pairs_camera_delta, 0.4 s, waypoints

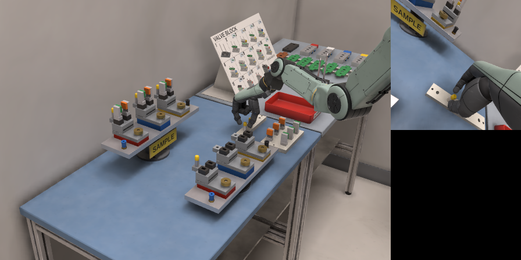R 182 -29 1762, 0 87 50, -83 -28 48, 10, tips 19 36 148, 21 77 150, 8 53 89, -13 49 80. Base. Camera 1763, 0 -87 -50

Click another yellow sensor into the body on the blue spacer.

position x=+0 y=+2 z=+1 grip=-6 thumb thumb_x=+0 thumb_y=+4 thumb_z=+0 index index_x=+0 index_y=-5 index_z=+0 middle middle_x=+0 middle_y=+0 middle_z=+0 ring ring_x=+0 ring_y=+0 ring_z=+0 | base forward=+0 left=+0 turn_left=+0.0
